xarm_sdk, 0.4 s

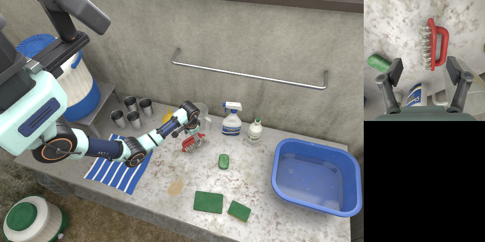R 447 -167 135, 0 0 -100, 40 92 0, 80. Base. Camera -83 -537 1206, 45 36 -81, 51 -85 -9
arm.set_servo_cartesian([447.2, -167.4, 134.5, -179.9, 0.0, 156.6])
arm.set_gripper_position(708)
base.move(0.0, 0.0, 0.0)

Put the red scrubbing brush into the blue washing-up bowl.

arm.set_servo_cartesian([457.7, -162.3, 97.4, -179.9, 0.0, 156.6])
arm.set_gripper_position(634)
base.move(-0.1, 0.0, 0.0)
